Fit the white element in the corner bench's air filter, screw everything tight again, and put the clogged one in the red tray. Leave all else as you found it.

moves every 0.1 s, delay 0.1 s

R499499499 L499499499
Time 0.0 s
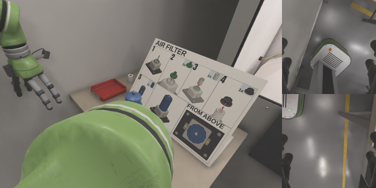C535 R497586269500600508575495566126t518426647i518574647m482574647r482426647e440548217 L419586359506600502590495457126t518574647i518426647m482426647r482574647e379555297

R499497499 L499497499
R499491499e500491500 L499491499e500491500
R500482499e501483500 L499482499e500483500
R500475499e501477501 L499475499e501477501
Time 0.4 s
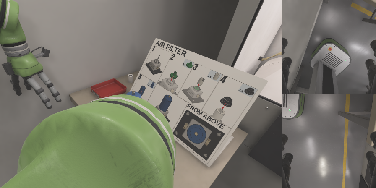C535 R497584269500600508575495566126t518426647i518574647m482574647r482426647e440547217 L419584359506600502590495457126t518574647i518426647m482426647r482574647e379553297

R499473499e501476501 L499473499e501475501
R499474499e501476500 L500473499e501475501
R499477499e500477500 L500476499e500477500
R499478499e500477500 L499478499e500478500
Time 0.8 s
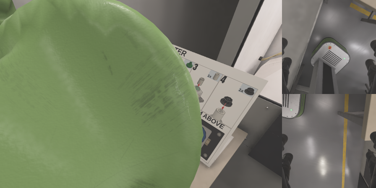C535 R497573269500600508575495566126t518426647i518574647m482574647r482426647e441536217 L419573359506600502590495457126t518574647i518426647m482426647r482574647e380543297

R500480499e500479500 L499481499e500480500
R500488499e499486499 L499487499e500487500
Re500494500
R499499499
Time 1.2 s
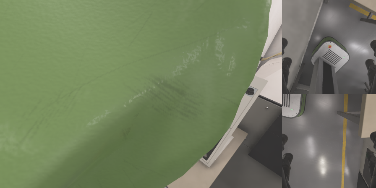C535 R497566269500600508575495566126t518426647i518574647m482574647r482426647e440528217 L419566359506600502590495457126t518574647i518426647m482426647r482574647e379535297

hold
hold
hold
B503501500
B512502500
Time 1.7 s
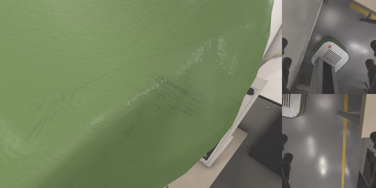C535 R497566269500600508575495566126t518426647i518574647m482574647r482426647e440528217 L419566359506600502590495457126t518574647i518426647m482426647r482574647e379535297

B524504500
B536507500
B543508500
B546509500
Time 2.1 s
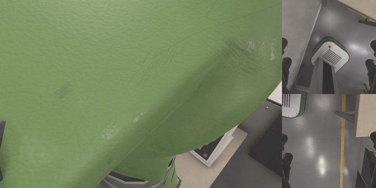C535 R503565273501600508575494566126t518426647i518574647m482574647r482426647e448528223 L425565363507600503590495457126t518574647i518426647m482426647r482574647e387535302

B541508500
B531506500
L494497496 B518503500
hold
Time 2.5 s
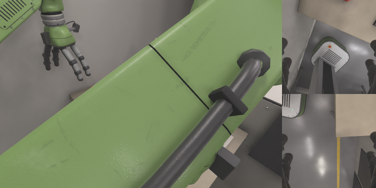C535 R520567286500600507575496566126t518426647i518574647m482574647r482426647e462528233 L442567376506600501590496457126t518574647i518426647m482426647r482574647e400535312

hold
hold
hold
hold
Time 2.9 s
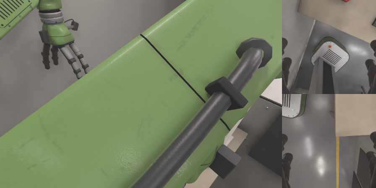C535 R518565284501600508575494566126t518426647i518574647m482574647r482426647e462528233 L440566375507600502590495457126t518574647i518426647m482426647r482574647e401535313

hold
hold
hold
hold
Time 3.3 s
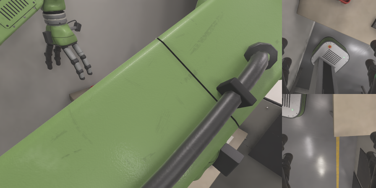C535 R520567286500600507575495566126t518426647i518574647m482574647r482426647e463528234 L442567376506600502590495457126t518574647i518426647m482426647r482574647e402535314

hold
R497500496501500498500 L509497500501502499500t500498500i500502500m500502500r500498500
R497502494502501497500 L521494503501504498500t500492500i500508500m500508500r500492500
R495505491503501495500 L535491502503507497500t500488500i500512500m500512500r500488500
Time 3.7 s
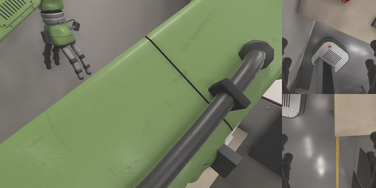C535 R519566285501600508575493566126t518426647i518574647m482574647r482426647e462528233 L443566376507600503590495456126t518574647i518426647m482426647r482574647e402535314

R492508488503502493500 L546487497504510495500t500489500i500511500m500511500r500489500
R489511485504502492500e486510490 L554484488506513493500t500492500i500511500m500511500r500489500e518501508
R488514484504502492500e487505490 L557482479507516492500t500494500i500504500m500504500r500496500e518502503
R489517484505502491500 L556483472508516492500t500495500i500504500m500504500r500496500
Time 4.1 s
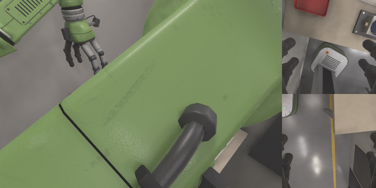C535 R517569281510599513575484564126t518426647i518574647m482574647r482426647e454534227 L461562376513599506582493444104t518560647i518440647m482440647r482560647e409535319

R489520485505501491500e481512486 L551485467508515492500t500500501i500503500m500503500r500497500e514505494
R491519487504501493500 L533488462508514492500t500496501i500517500m500517500r500483500
R493518490503501495500 L514491459507513493500t500500499i500502500m500502500r500498500
R494515493502501496500 L506494465506511495500t500496499i500505500m500505500r500495500
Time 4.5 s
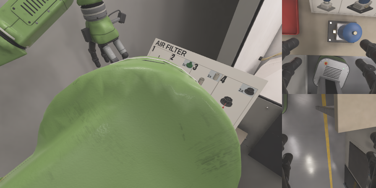C535 R514577275521596519574472561126t518426647i518574647m482574647r482426647e443540217 L482556364524596514567493426094t518557648i518447647m482447647r482553647e414536317

R495512495502501497500 L508496475504508496500t500500499i500494500m500494500r500506500
R496509496 L510498485502506497500
R498507497501500498500 L509498492502504498500
L505499497
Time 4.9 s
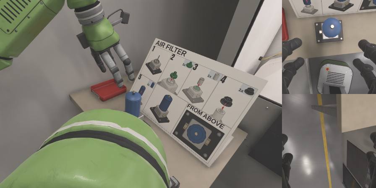C535 R512582273526594521574467559126t518426647i518574647m482574647r482426647e438544213 L487554353532593517557496418091t518554647i518448647m482448647r482552647e411539312

hold
hold
hold
hold
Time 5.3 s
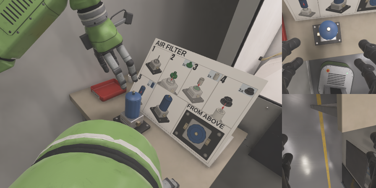C535 R512584272527594522573466559126t518426647i518574647m482574647r482426647e437544212 L488554352532593517556496417092t518555647i518446647m482446647r482554647e412539312

hold
L499499500
R499499499
hold
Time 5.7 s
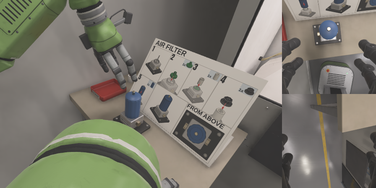C535 R512583272527594522573466559126t518426647i518574647m482574647r482426647e437544212 L488553352533593517556496417092t518555647i518446647m482446647r482554647e412539312

L498499499
hold
L499500499t500494500i500501500m500501500r500499500
R499500500 L503503501499501503500t500488500i500507500m500507500r500493500
L507507503498502506500t500486500i500511500m500511500r500490500
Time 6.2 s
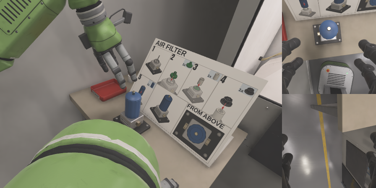C535 R512583272527594522573466559126t518426647i518574647m482574647r482426647e437544212 L488553352533593517556496417091t518554647i518446647m482446647r482553647e412539312

L512514507496504510500t500491500i500511500m500511500r500489500
L516520509495506513500i500511500m500511500r500489500
L520524511494507515500t500498500i500504500m500504500r500496500
L520528511494508516500t500497500i500504500m500504500r500495500
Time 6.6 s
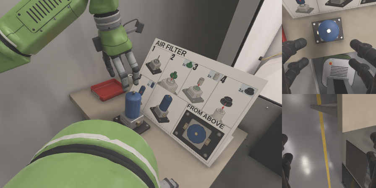C535 R512583272527594522573466559126t518426647i518574647m482574647r482426647e437544212 L492560355520597510551499414067t518540647i518458647m482458647r482542647e420535316

L516530509495510513500i500511498m500511498r500489498
L511532505496511509500i500502500m500502500r500498500
L505530502498511504500
L500526500500510501500
